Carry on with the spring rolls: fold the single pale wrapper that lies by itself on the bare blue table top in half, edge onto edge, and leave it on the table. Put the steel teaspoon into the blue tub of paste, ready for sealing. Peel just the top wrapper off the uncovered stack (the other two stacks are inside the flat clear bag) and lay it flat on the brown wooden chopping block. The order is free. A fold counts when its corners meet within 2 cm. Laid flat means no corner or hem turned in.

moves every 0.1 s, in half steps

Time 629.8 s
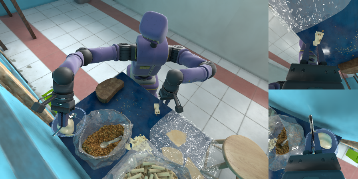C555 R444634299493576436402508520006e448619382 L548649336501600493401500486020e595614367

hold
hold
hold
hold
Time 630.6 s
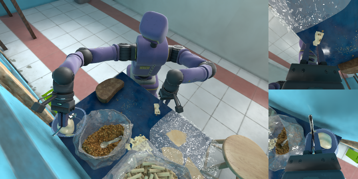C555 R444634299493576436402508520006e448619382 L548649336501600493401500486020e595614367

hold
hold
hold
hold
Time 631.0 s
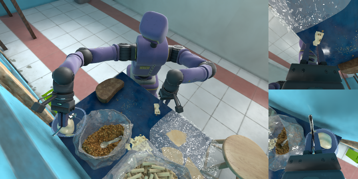C555 R444634299493576436402508520006e448619382 L548649336501600493401500486020e595614367

hold
hold
hold
hold
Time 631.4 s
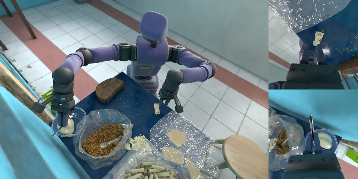C555 R444634299493576436402508520006e448619382 L548649336501600493401500486020e595614367

hold
hold
hold
hold
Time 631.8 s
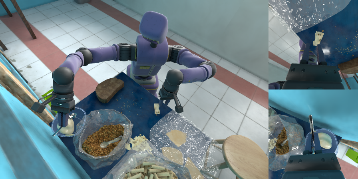C555 R444634299493576436402508520006e448619382 L548649336502600493401500486020e595614367

hold
hold
hold
hold
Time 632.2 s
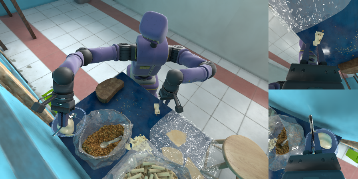C555 R444634299493576436402508520006e448619382 L548649336501600493401500486020e595614367

hold
hold
hold
hold
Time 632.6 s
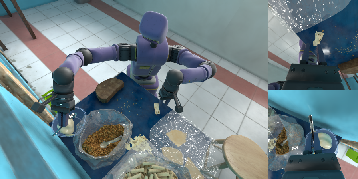C555 R444634299493576436402508520006e448619382 L548649336501600493401500486020e595614367

hold
hold
hold
hold
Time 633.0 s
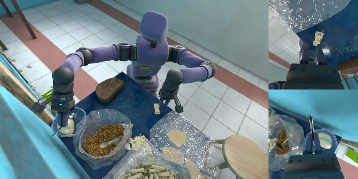C555 R444634299493576436402508520006e448619382 L548649336501600493401500486020e595614367

hold
hold
hold
hold
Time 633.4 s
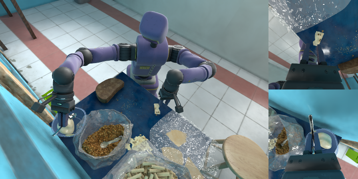C555 R444634299493576436402508520006e448619382 L548649336501600493401500486020e595614367

hold
hold
hold
hold
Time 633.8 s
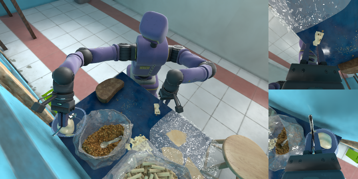C555 R444634299493576436402508520006e448619382 L548649336501600493401500486020e595614367

hold
hold
hold
hold
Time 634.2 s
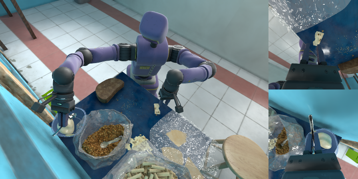C555 R444634299493576436402508520006e448619382 L548649336501600493401500486020e595614367

hold
hold
hold
hold
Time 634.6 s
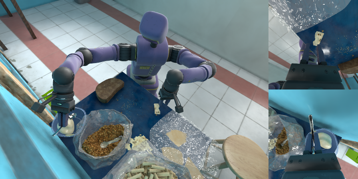C555 R444634299493576436402508520006e448619382 L548649336501600493401500486020e595614367

hold
hold
hold
hold
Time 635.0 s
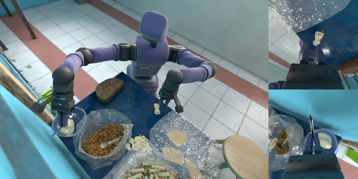C555 R444634299493576436402508520006e448619382 L548649336501600493401500486020e595614367

hold
hold
hold
hold
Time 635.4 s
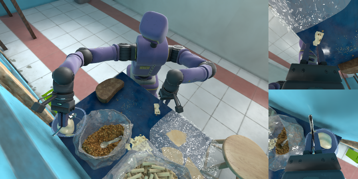C555 R444634299493576436402508520006e448619382 L548649336501600493401500486020e595614367

hold
hold
hold
hold
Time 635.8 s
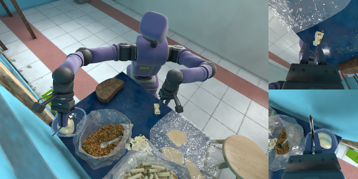C555 R444634299493576436402508520006e448619382 L548649336501600493401500486020e595614367

hold
hold
hold
hold
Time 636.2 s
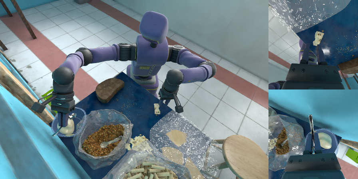C555 R444634299493576436402508520006e448619382 L548649336501600493401500486020e595614367

hold
hold
hold
hold
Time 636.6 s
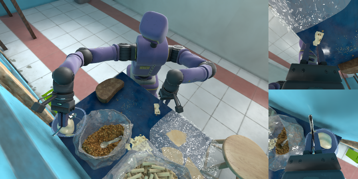C555 R444634299493576436402508520006e448619382 L548649336501600493401500486020e595614367

hold
hold
hold
hold
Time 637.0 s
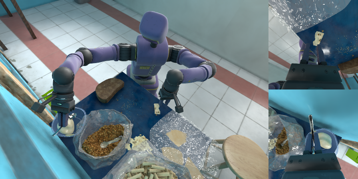C555 R444634299493576436402508520006e448619382 L548649336501600493401500486020e595614367

hold
hold
hold
hold
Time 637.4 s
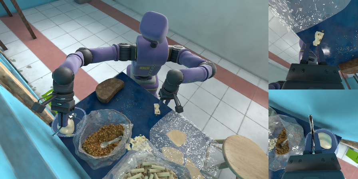C555 R444634299493576436402508520006e448619382 L548649336501600493401500486020e595614367

hold
hold
hold
hold
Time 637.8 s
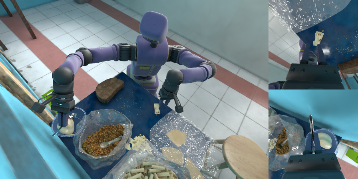C555 R444634299493576436402508520006e448619382 L548649336501600493401500486020e595614367

hold
hold
hold
hold
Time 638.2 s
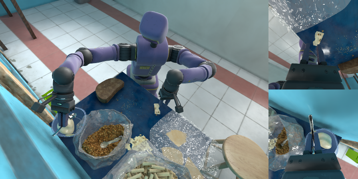C555 R444634299493576436402508520006e448619382 L548649336501600493401500486020e595614367

hold
hold
hold
hold
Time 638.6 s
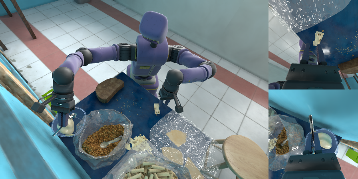C555 R444634299493576436402508520006e448619382 L548649336501600493401500486020e595614367

hold
hold
hold
hold
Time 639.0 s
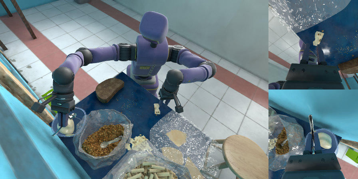C555 R444634299493576436402508520006e448619382 L548649336501600493401500486020e595614367

hold
hold
hold
hold
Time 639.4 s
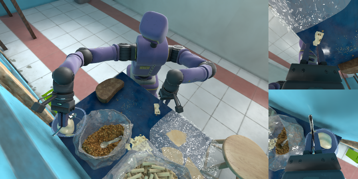C555 R444634299493576436402508520006e448619382 L548649336501600493401500486020e595614367

hold
hold
hold
hold
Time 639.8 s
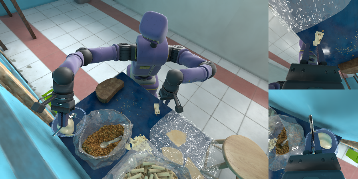C555 R444634299493576436402508520006e448619382 L548649336501600493401500486020e595614367

hold
hold
hold
hold
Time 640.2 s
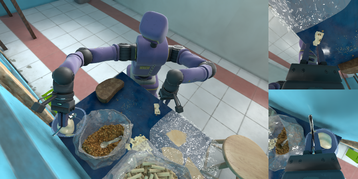C555 R444634299493576436402508520006e448619382 L548649336502600493401500486020e595614367

hold
hold
hold
hold
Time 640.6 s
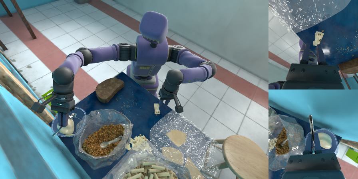C555 R444634299493576436402508520006e448619382 L548649336501600493401500486020e595614367

hold
hold
hold
hold
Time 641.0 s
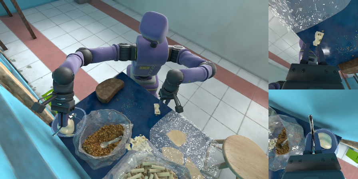C555 R444634299493576436402508520006e448619382 L548649336501600493401500486020e595614367

hold
hold
hold
hold
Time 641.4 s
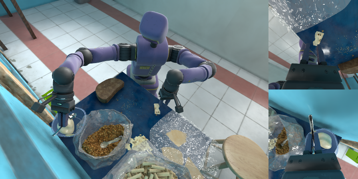C555 R444634299493576436402508520006e448619382 L548649336501600493401500486020e595614367

hold
hold
hold
hold
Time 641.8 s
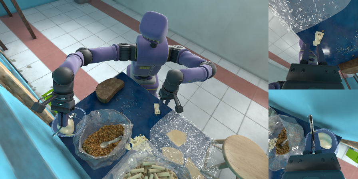C555 R444634299493576436402508520006e448619382 L548649336501600493401500486020e595614367

hold
hold
hold
hold
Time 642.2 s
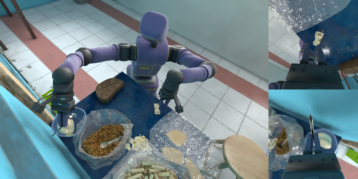C555 R444634299493576436402508520006e448619382 L548649336501600493401500486020e595614367

hold
hold
hold
hold
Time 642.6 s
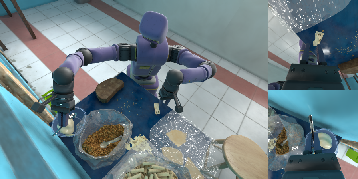C555 R444634299493576436402508520006e448619382 L548649336501600493401500486020e595614367

hold
hold
hold
hold
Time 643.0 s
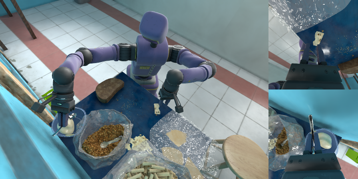C555 R444634299493576436402508520006e448619382 L548649336502600493401500486020e595614367

hold
hold
hold
hold
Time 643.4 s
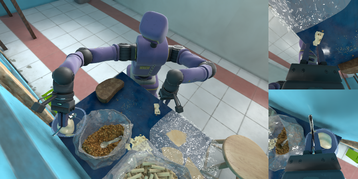C555 R444634299493576436402508520006e448619382 L548649336501600493401500486020e595614367

hold
hold
hold
hold
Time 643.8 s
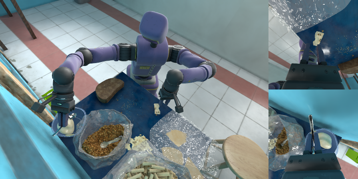C555 R444634299493576436402508520006e448619382 L548649336501600493401500486020e595614367

hold
hold
hold
hold
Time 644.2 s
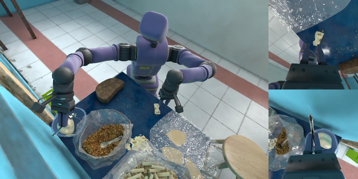C555 R444634299493576436402508520006e448619382 L548649336501600493401500486020e595614367

hold
hold
hold
hold
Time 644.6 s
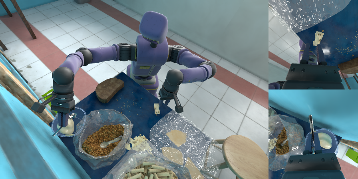C555 R444634299493576436402508520006e448619382 L548649336501600493401500486020e595614367

hold
hold
hold
hold
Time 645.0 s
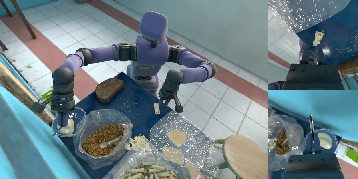C555 R444634299493576436402508520006e448619382 L548649336501600493401500486020e595614367

hold
hold
hold
hold
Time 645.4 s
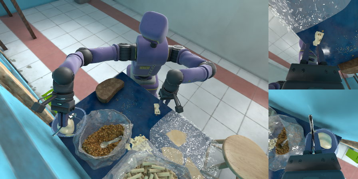C555 R444634299493576436402508520006e448619382 L548649336501600493401500486020e595614367

hold
hold
hold
hold
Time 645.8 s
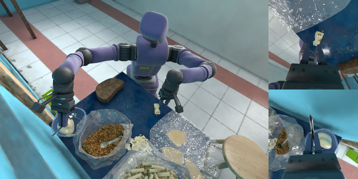C555 R444634299493576436402508520006e448619382 L548649336502600493401500486020e595614367

hold
hold
hold
hold
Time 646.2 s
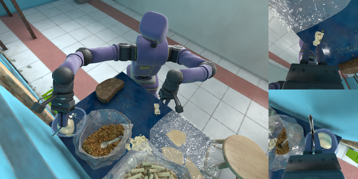C555 R444634299493576436402508520006e448619382 L548649336501600493401500486020e595614367

hold
hold
hold
hold
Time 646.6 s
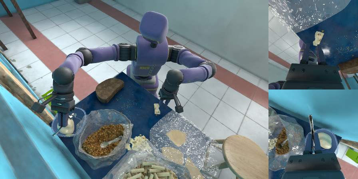C555 R444634299493576436402508520006e448619382 L548649336501600493401500486020e595614367

hold
hold
hold
hold
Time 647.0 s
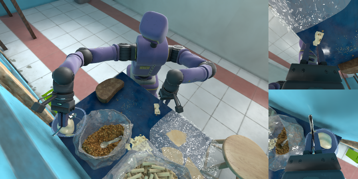C555 R444634299493576436402508520006e448619382 L548649336501600493401500486020e595614367

hold
hold
hold
hold
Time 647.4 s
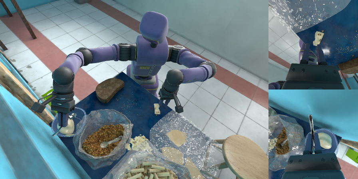C555 R444634299493576436402508520006e448619382 L548649336501600493401500486020e595614367

hold
hold
hold
hold
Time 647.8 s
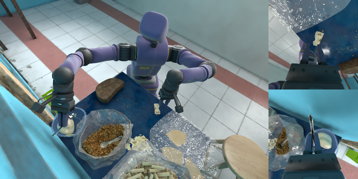C555 R444634299493576436402508520006e448619382 L548649336501600493401500486020e595614367

hold
hold
hold
hold
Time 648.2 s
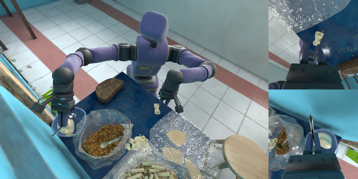C555 R444634299493576436402508520006e448619382 L548649336501600493401500486020e595614367

hold
hold
R505518504497498500500
R506538505
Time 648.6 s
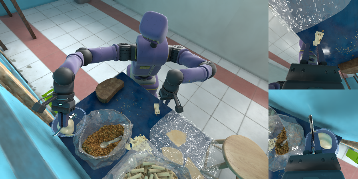C555 R444635299493576435402508519006e447620383 L548649336501600493401500486020e595614367

R505548504497500500500
R505550504496500499500
R504540505497500500500
R504528505
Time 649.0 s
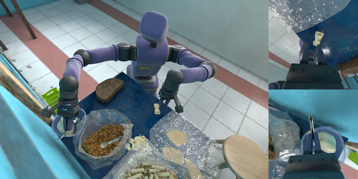C555 R444646299493574433402508519006e444625386 L548649336501600493401500486020e595614367

R502520504
R502514504500500500514
R502508504500500500505
hold
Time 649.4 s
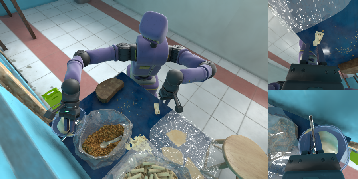C555 R444650299493574433402508519018e443627387 L548649336501600493401500486020e595614367

hold
hold
hold
R503496502500500500505
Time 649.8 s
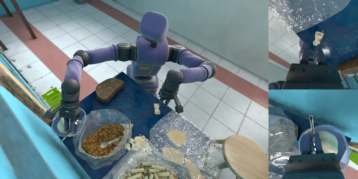C555 R444650299493574434402508519011e443627386 L548649336501600493401500486020e595614367

hold
hold
hold
hold
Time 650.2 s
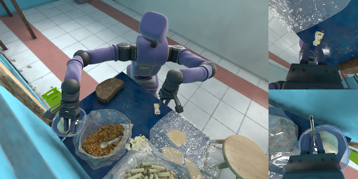C555 R444650299493574434402508519016e443627386 L548649336501600493401500486020e595614367

hold
R502498504
hold
hold
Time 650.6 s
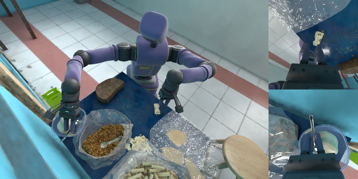C555 R444650300493574434402508519016e443627386 L548649336501600493401500486020e595614367

hold
hold
hold
hold
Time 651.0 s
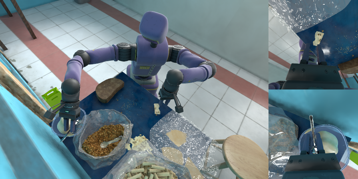C555 R444650300493574434402508519016e443627386 L548649336501600493401500486020e595614367

hold
hold
hold
R503478510
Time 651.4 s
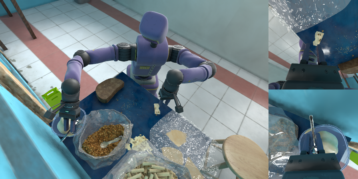C555 R444650300493574434402508519016e443627386 L548649336501600493401500486020e595614367

R502456517
R502440524
R502432531500504500500 L503498500500500500503
R487440550502514501500 L509498484497502500500
